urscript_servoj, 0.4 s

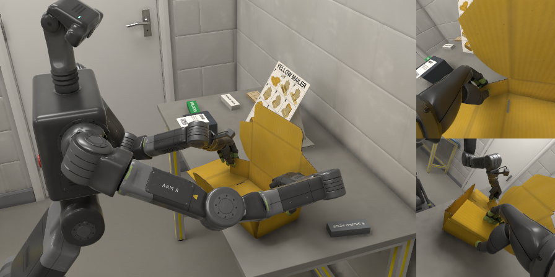R joints 62 22 -41 40 99 -98 -96, 539 -167 902, -8 29 -95, -27 92 30, 57, tips 15 10 124, 21 83 125, 4 82 125, -12 85 122, -27 86 109. L joints 21 11 -34 106 -19 -94 87, 501 143 852, 31 -16 -94, -62 -78 -7, 0, tips 15 -45 122, 21 -56 124, 4 -60 123, -13 -55 122, -28 -57 110. Torso joints 327. Base. Camera 20 -1186 1802, 24 82 -51, 95 -30 -3
servoj([1.0853, 0.3799, -0.7163, 0.6952, 1.7328, -1.7132, -1.6733]) # right
rq_move(103) # right
set_thumb([0.015, 0.010, 0.124]) # right
set_index([0.021, 0.083, 0.125]) # right
set_middle([0.004, 0.082, 0.125]) # right
set_ring([-0.012, 0.085, 0.122]) # right
set_little([-0.027, 0.086, 0.109]) # right
servoj([0.3736, 0.1994, -0.5924, 1.8469, -0.3288, -1.6394, 1.5146]) # left
rq_move(255) # left
set_thumb([0.015, -0.045, 0.122]) # left
set_index([0.021, -0.056, 0.124]) # left
set_middle([0.004, -0.060, 0.123]) # left
set_ring([-0.013, -0.055, 0.122]) # left
set_little([-0.028, -0.057, 0.110]) # left
set_torso([0.327])
set_base([0.000, 0.000, 0.0000])

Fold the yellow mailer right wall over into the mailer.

servoj([1.0469, 0.3529, -0.7019, 0.7134, 1.7422, -1.6852, -1.6634]) # right
rq_move(99) # right
set_thumb([0.015, 0.011, 0.124]) # right
set_middle([0.003, 0.084, 0.125]) # right
set_little([-0.028, 0.086, 0.109]) # right
servoj([0.3733, 0.1989, -0.5921, 1.8443, -0.3289, -1.6380, 1.5159]) # left
set_thumb([0.022, -0.071, 0.109]) # left
set_index([0.020, -0.037, 0.114]) # left
set_middle([0.004, -0.050, 0.119]) # left
set_ring([-0.012, -0.055, 0.122]) # left
set_base([0.000, 0.000, 0.0002])
